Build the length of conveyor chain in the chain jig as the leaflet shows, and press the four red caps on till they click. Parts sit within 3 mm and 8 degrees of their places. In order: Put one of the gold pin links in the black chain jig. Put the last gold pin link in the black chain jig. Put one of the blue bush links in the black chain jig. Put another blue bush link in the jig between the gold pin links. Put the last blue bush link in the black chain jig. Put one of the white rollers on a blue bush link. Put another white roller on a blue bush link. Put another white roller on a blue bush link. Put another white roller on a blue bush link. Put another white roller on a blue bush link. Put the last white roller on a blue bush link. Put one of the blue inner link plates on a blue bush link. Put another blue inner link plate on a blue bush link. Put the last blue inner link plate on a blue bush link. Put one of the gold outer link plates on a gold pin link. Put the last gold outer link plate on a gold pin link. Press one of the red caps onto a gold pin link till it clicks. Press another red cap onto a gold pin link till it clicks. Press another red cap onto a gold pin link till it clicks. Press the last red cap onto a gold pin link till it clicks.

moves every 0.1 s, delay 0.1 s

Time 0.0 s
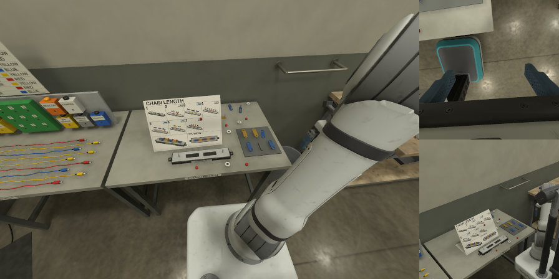C550 R614624344499600500600501509110e557519288

hold
R497501503500498500500
R492504508500496499500
R482509517500490499500
R471514526500482500500
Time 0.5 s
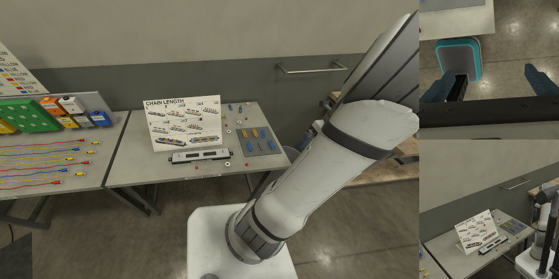C550 R609626348500600500598500518110e556520289

R462518534500473500500
R458520538500466500500
R457520538500462500500
R459520537500460501500
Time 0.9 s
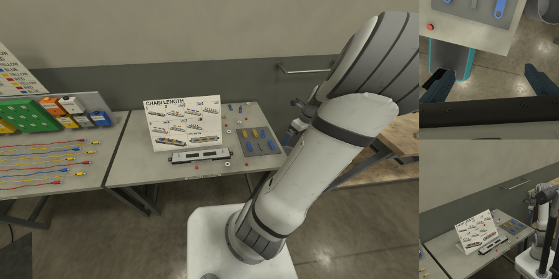C550 R594633361501600499583500556110e554521297

R461519535500459501500
R462518534500459501500
R463517533501459500500
R464517533501460500500
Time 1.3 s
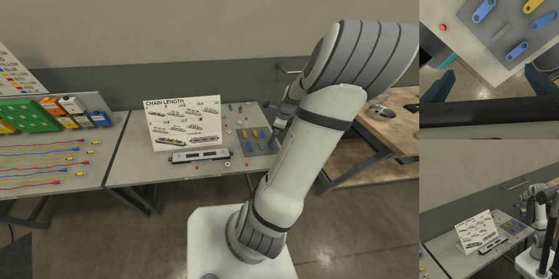C550 R579641375500600499538500592110e552525308

R464518532501460500500
R464518533500460501500
R462518534500460501500
R460519536500460500500
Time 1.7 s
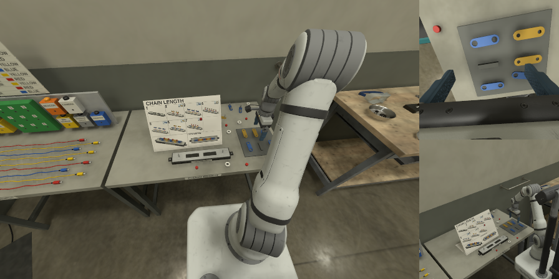C550 R564648389500600499482501598110e548530319

R459520537501462500500
R459520537501465500500
R463517533500471501500
R469514528500478501500
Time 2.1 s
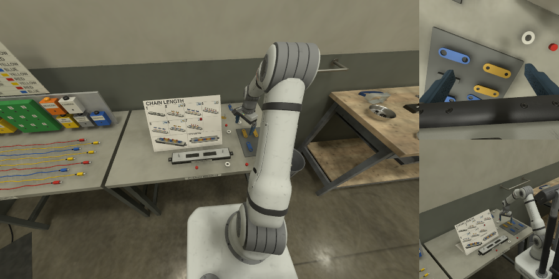C550 R547656403500600499437501578110e541539332

R478510520501486500500
R486507513501493500500
R493503506501497500500
hold
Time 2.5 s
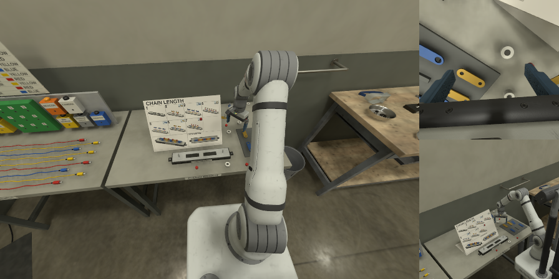C550 R541659409500600500427500568110e538543337

R500500500
hold
hold
B503500500
B511500500
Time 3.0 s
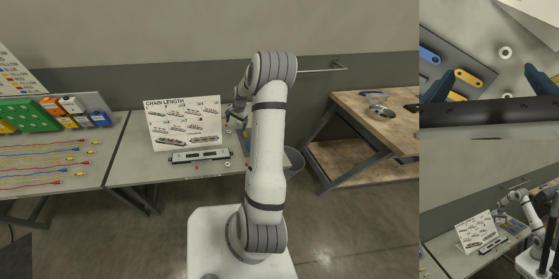C550 R540659410500600500427500568110e538543337

B521500500
B530500500
B536500500
B540500500
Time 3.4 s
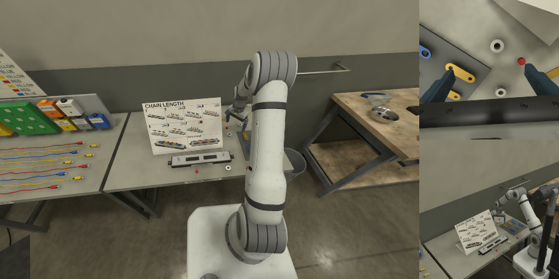C550 R541660409500600500427500568110e538543337

B541500500
B539500500
B533500500
B524500500
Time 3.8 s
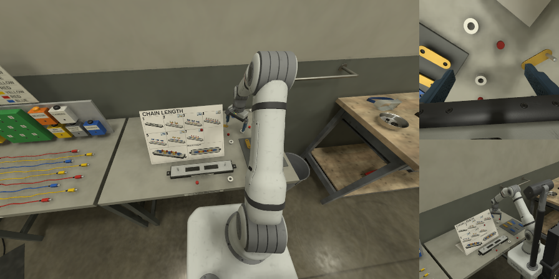C550 R541660409500600500427500568110e538543336

B514500500
hold
hold
hold
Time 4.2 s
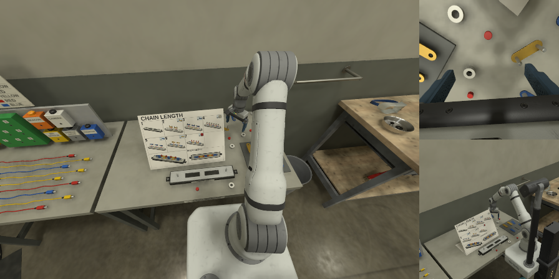C550 R541659409500600500427500568110e538543337

hold
hold
hold
R498495502500498500466
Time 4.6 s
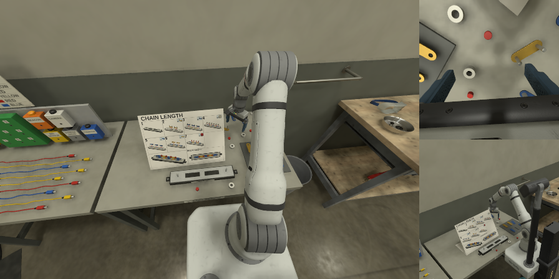C550 R541660409500600500427500568110e538543337

R494491505500495500500
R487491511500489500500
R481494516500484500500
R476499522500479500500
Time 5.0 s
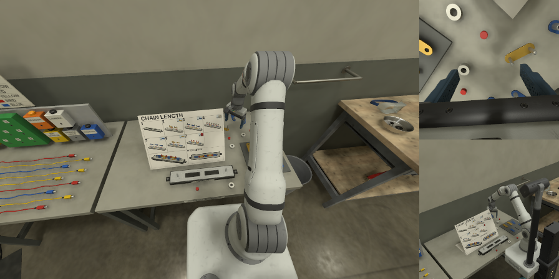C550 R536656413500600500418500557087e536544338

R473503524500475500500
R475506523500477500500
R479509518500481500500
R486510512500488500500
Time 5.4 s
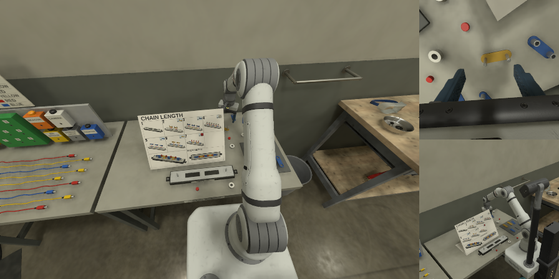C550 R526659422500600500404500529076e531551344

R493510506500493500500
R498506503
hold
hold
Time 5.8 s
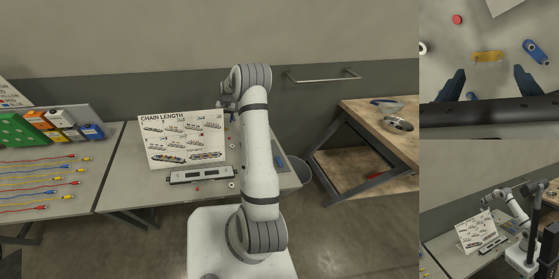C550 R524661424500600500403500523076e530553346

R500500499
hold
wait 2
R501503500
R502507499
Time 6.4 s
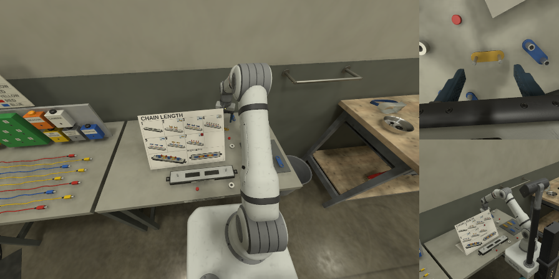C550 R524662424500600500403500523076e530553346

R502514499
R502520499500500501491
R502524499
R501525500
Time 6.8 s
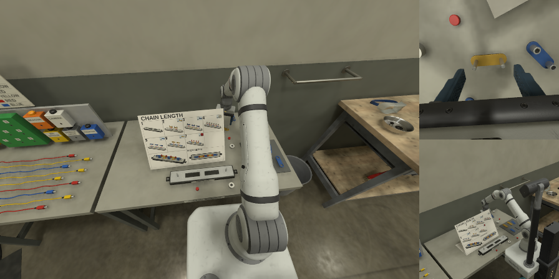C550 R525671424499600500403500523067e530557349

R500522500
R500518500
R500512499
R500508499
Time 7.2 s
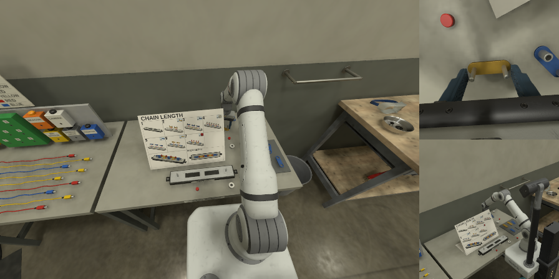C550 R525677424500600500403500523067e530561351

hold
R500501500
hold
R500499500500500500483
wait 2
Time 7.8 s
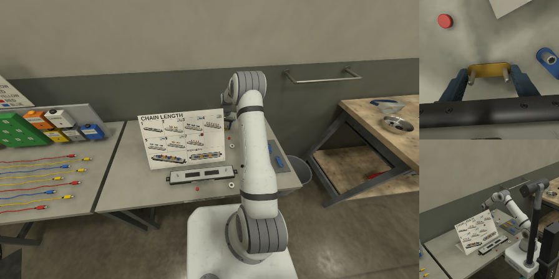C550 R525678424500600500403500523067e530561352

hold
hold
hold
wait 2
R500492500
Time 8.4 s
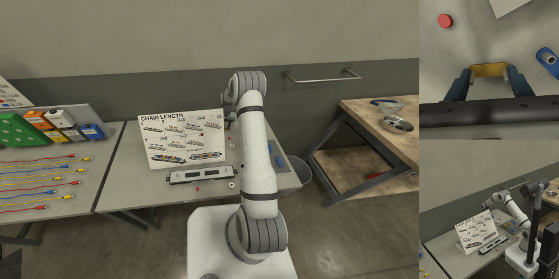C550 R525678424499600500403500523058e530561352

R500483500500501499500
R501469499500505499500
R501461497500509500500
R503464493500511500500
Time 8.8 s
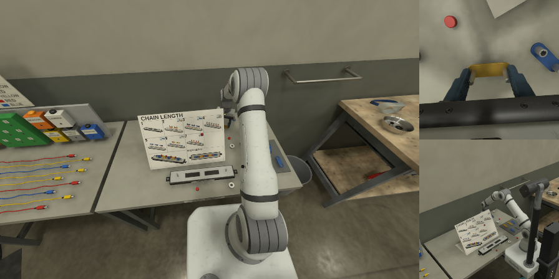C550 R525667423500600500404500529058e530555347

R506475486500513500500
R514485476500518500500
R523489466500524500500
R530488458500531500500
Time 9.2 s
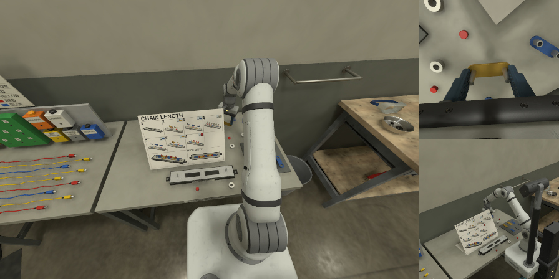C550 R532659412500600501418500557058e533546340

R532486455500536500500
R527485456499536500500
R519487458499534500500
R507489459499533500500
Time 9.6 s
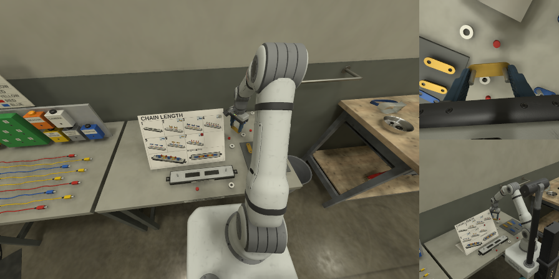C550 R541654397500600500450500587058e538535327

R497490457500534500500
R488491455500537500500
R480493454500540500500
R474495456499541501500
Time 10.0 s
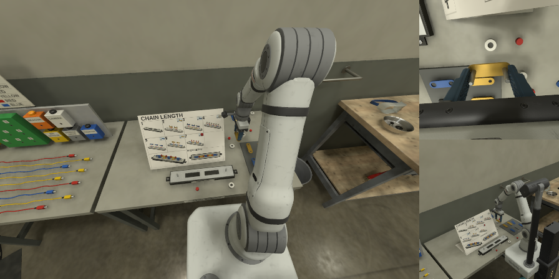C550 R538651379500600501500499600058e536526313

R470495458499541501500
R467496459499541501500
R463498460500542500500
R461501460500541500500
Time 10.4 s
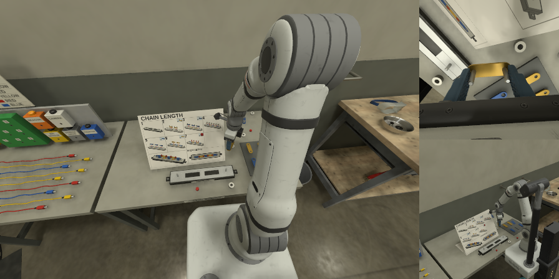C550 R525650362500600500556500583058e532521301

R461504460500540501500
R464509462499536501500
R467514466499531501500
R472521472500526501500
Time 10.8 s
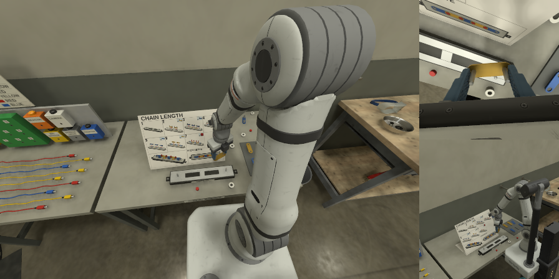C550 R510653346501600500589499545058e527519295

R477527477500523501500
R484531484500519501500
R490531490500516501500
R495525495500511501500
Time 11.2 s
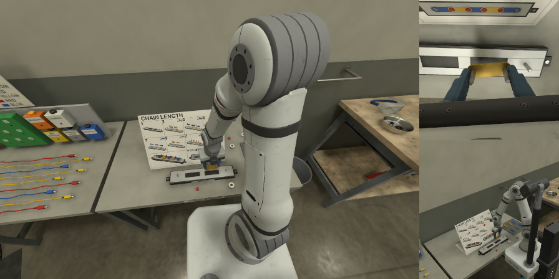C550 R503665339500600500598500518058e520523302

R498516498500506500500
R499507499500503500500
hold
R500500500
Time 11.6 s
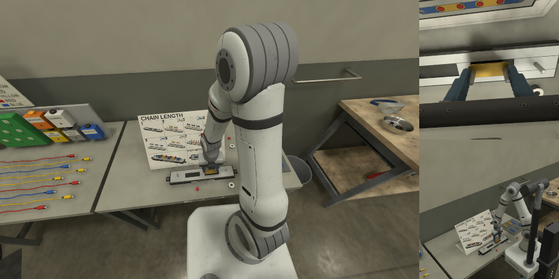C550 R503670338500600500599500512058e517525306

hold
hold
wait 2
R502500500
R505501500500499500500
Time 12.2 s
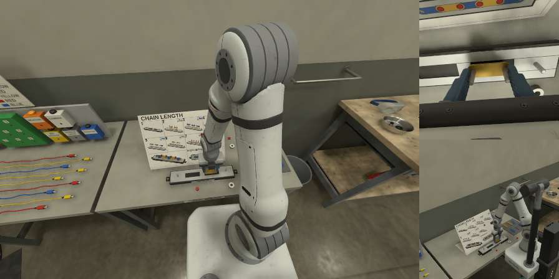C550 R503670338500600500599500512058e518525307

R505502499
R503504499
R501505499
R500506500
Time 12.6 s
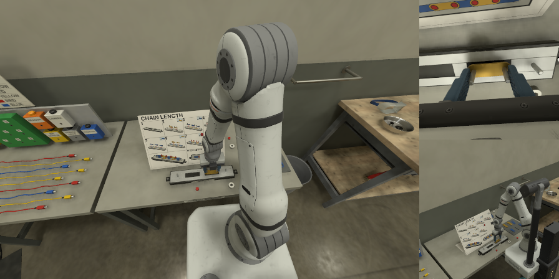C550 R504671338500600500599500513058e518526308

R500506500
R500504500
R500502500
hold
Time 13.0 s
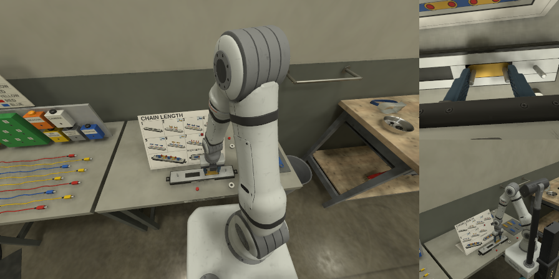C550 R504673338500600500599500513058e517527310

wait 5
R500500501
hold
hold
R500500500500500500510
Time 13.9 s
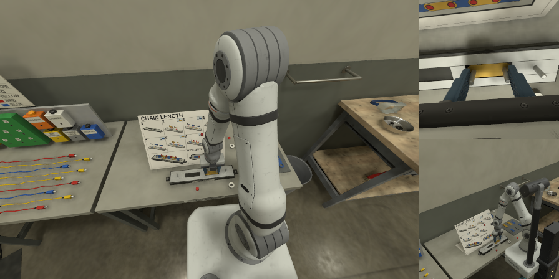C550 R504673338500600500599500513058e517527310

R500500500500500500509
hold
hold
hold
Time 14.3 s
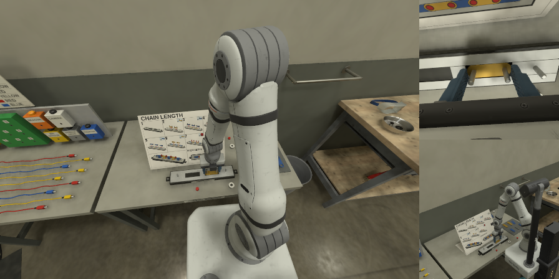C550 R504673338500600500599500513067e517527310

hold
R500492500
R500481500500499500509
R500464500500496500500
R500450501500492500500
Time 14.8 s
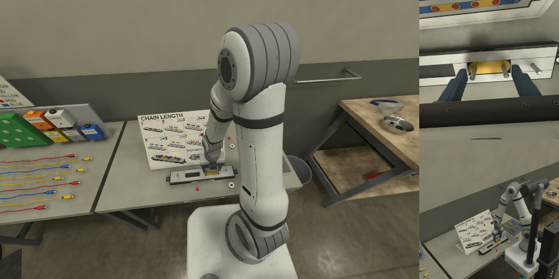C550 R504666338500600500599500515076e520523303

R499439504500485500500
R498434507499479500500
R495434513499474500500
R493437519500472500500
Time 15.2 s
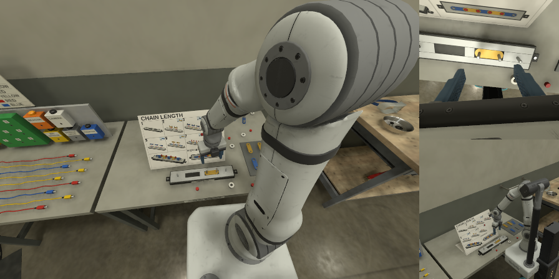C550 R503637342500600500589500546076e530516281

R491445526500471500500
R488453533500471499500
R484461542499469499500
R481466549499466499500
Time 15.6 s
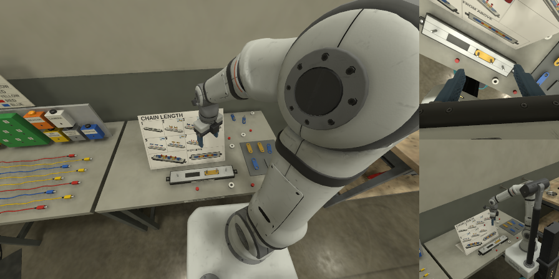C550 R497618356500600499562500578076e531516280

R479468554500463500500
R477469555500461500500
R475473557500459500500
R475478559500458500500
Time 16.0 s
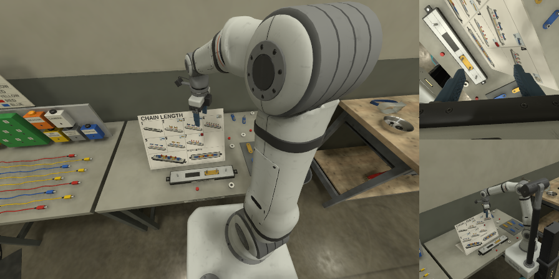C550 R489607376500600499519501598076e524520295

R476483561500458500500
R478486561500459500500
R480492557501461500500
R482498552501465501500
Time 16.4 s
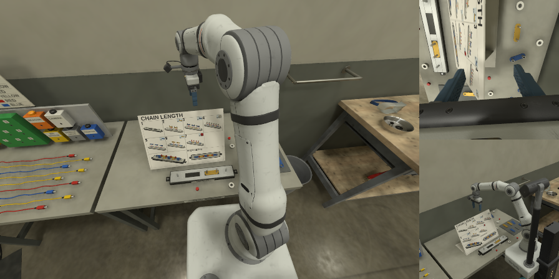C550 R479600402501600499456501590076e516530315

R485509546500468501500
R487521541500469500500
R489536534501468500500
R491547526501467500500
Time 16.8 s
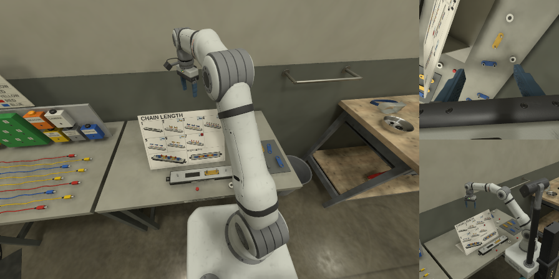C550 R474608416501600499425501566076e510543331

R494557517501466500500
R496565511500465500500
R498568505500466500500
R500567502501468501500
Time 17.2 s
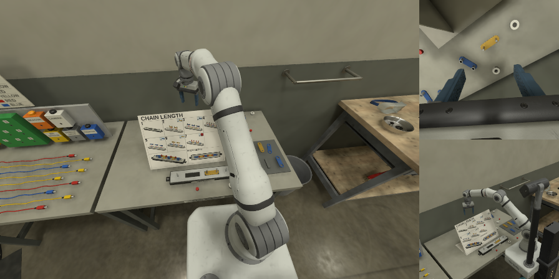C550 R472633422501600499403501523076e506552339

R500565500501472501500
R500562499500476500500
R500554499500483500500
R500542500501488500500
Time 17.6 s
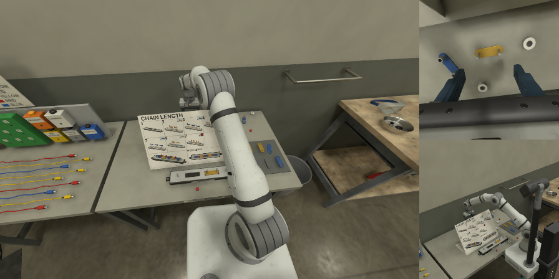C550 R473660421500600499401500487076e504560344

R501528500
R500517499500498500500
R500508500
hold
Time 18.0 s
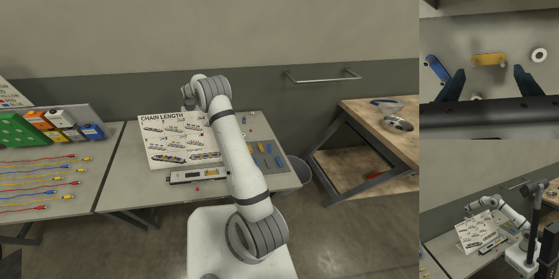C550 R473667422501600500401500484076e503563347

hold
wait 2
R500503500
R500507500500500500491
R501514500
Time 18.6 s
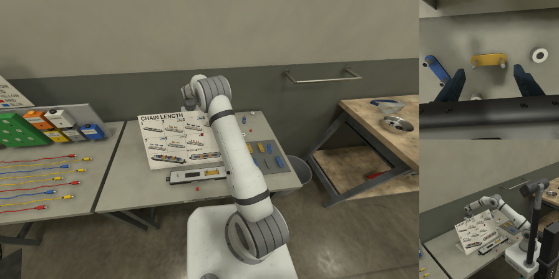C550 R473668422500600500401500484076e503564347

R501519501
R501520500
R500517500
R500511500
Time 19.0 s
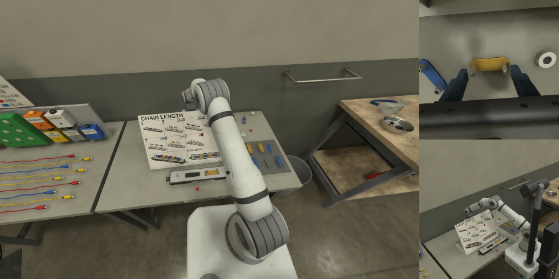C550 R473675422501600499401500484067e502568349

R500507500
hold
hold
R500500500500500500483
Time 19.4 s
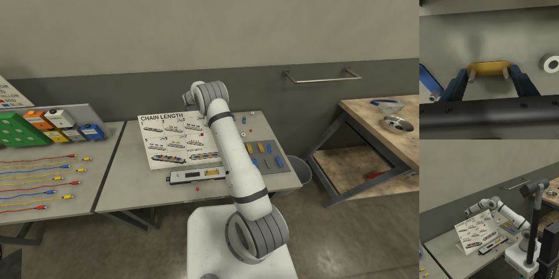C550 R473678422500600500401500484067e502569350

hold
hold
hold
hold
hold
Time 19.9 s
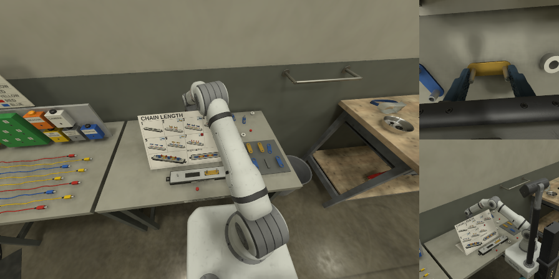C550 R473678422501600499401500484058e502569350

hold
hold
hold
R500499499
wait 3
R500491500
R500481500501501501500
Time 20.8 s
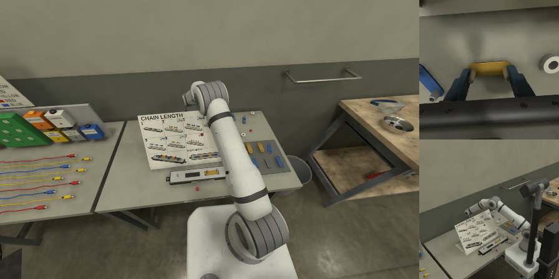C550 R473677422501600499401500484058e502569349

R500464500501503501500
R501451499500507500500
R500440500499513500500
R500435500500518500500
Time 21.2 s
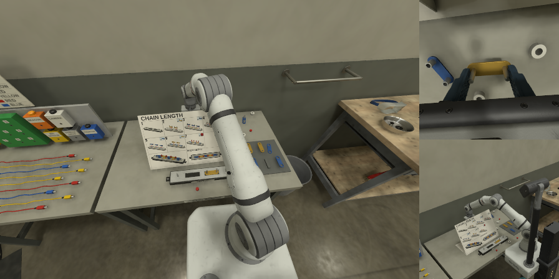C550 R473655422500600500400500497058e505559345

R500433500500523500500
R500433498500526500500
R500433497499528500500
R500434495499530500500
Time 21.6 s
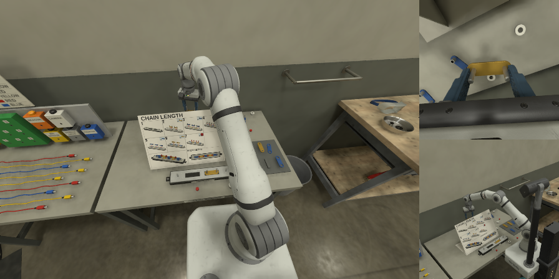C550 R473628421500600500406500534058e507550338

R500436489500531500500
R500441483500532500500
R501452474500530500500
R501466467499527500500
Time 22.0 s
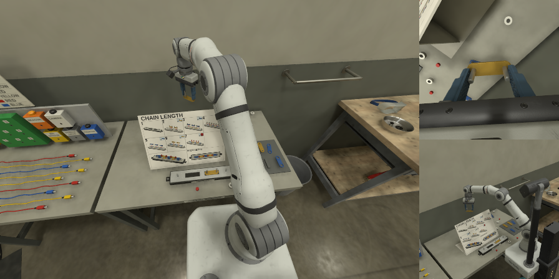C550 R473606413500600500429500571058e509541329

R502482455499529500500
R503493444500533500500
R507499437500536500500
R511500435499538500500
